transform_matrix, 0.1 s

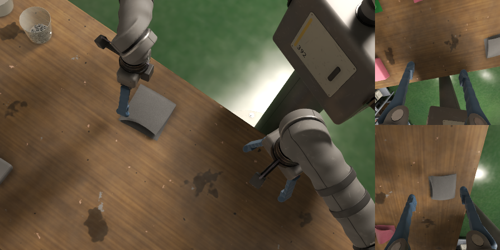R 527 -197 161, 0 1 -100, -81 -58 -1, 122. L 379 170 258, 0 0 -100, 3 -100 0, 124. Camera 775 247 1261, -27 -25 -93, -85 52 11
right matrix: 0.583 -0.812 0.004 0.527 -0.812 -0.583 0.005 -0.197 -0.002 -0.006 -1.000 0.161; gripper: 0.122
left matrix: 1.000 0.030 -0.001 0.379 0.030 -1.000 -0.001 0.170 -0.001 0.001 -1.000 0.258; gripper: 0.124

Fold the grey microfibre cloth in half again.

right matrix: 0.816 -0.578 0.002 0.510 -0.578 -0.816 0.006 -0.198 -0.002 -0.006 -1.000 0.138; gripper: 0.087
left matrix: 1.000 0.031 -0.001 0.379 0.031 -1.000 -0.001 0.170 -0.001 0.001 -1.000 0.258
